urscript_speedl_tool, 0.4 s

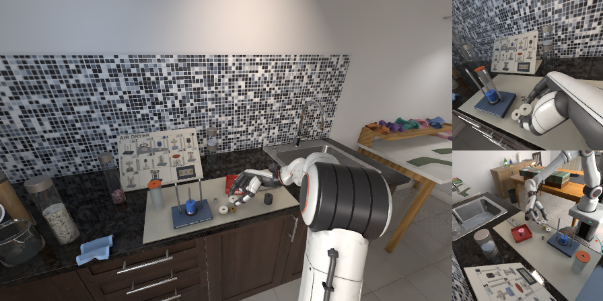R 37 545 612, -66 70 -28, -39 0 92, 17, tips 21 41 177, 22 95 178, 9 63 90, -14 59 80, -31 59 72. Camera 618, 0 46 89, 100 0 0

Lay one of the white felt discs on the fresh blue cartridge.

speedl(in_tool([0.110, 0.001, -0.107, 0.00, 0.00, 0.00]), a=5)
rq_move(252)
set_thumb([0.000, 0.000, 0.000])
set_index([0.000, 0.000, 0.000])
set_middle([0.000, 0.000, 0.000])
set_ring([0.000, 0.000, 0.000])
set_little([0.000, 0.000, 0.000])
